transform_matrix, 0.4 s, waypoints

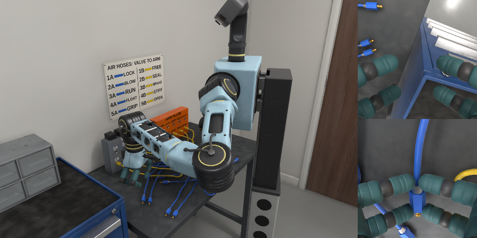R 184 -160 831, -3 -4 -100, 73 -68 0, 2, tips 19 -9 109, 19 9 109, -19 12 109, -19 -11 109. L 303 371 1030, 0 0 -100, 0 100 0, 34, tips 19 25 110, 19 -25 109, -19 -25 109, -19 25 110. Base. Camera -79 995 1549, 32 -87 -37, -94 -34 -2
right matrix: 0.678 0.735 -0.035 0.184 0.733 -0.678 -0.043 -0.160 -0.055 0.004 -0.998 0.831; gripper: 0.002; thumb: 0.019 -0.009 0.109; index: 0.019 0.009 0.109; middle: -0.019 0.012 0.109; ring: -0.019 -0.011 0.109
left matrix: -1.000 -0.001 0.002 0.303 -0.001 1.000 0.000 0.371 -0.002 0.000 -1.000 1.030; gripper: 0.034; thumb: 0.019 0.025 0.110; index: 0.019 -0.025 0.109; middle: -0.019 -0.025 0.109; ring: -0.019 0.025 0.110
base: 0.000 0.000 0.000

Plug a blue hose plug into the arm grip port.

right matrix: 0.700 0.713 -0.041 0.185 0.712 -0.702 -0.036 -0.161 -0.054 -0.004 -0.999 0.816; gripper: 0.000; thumb: 0.019 -0.006 0.107; index: 0.019 0.004 0.106; middle: -0.019 0.008 0.106; ring: -0.019 -0.006 0.106
left gripper: 0.035; thumb: 0.019 0.026 0.110; middle: -0.019 -0.026 0.110; ring: -0.019 0.026 0.110
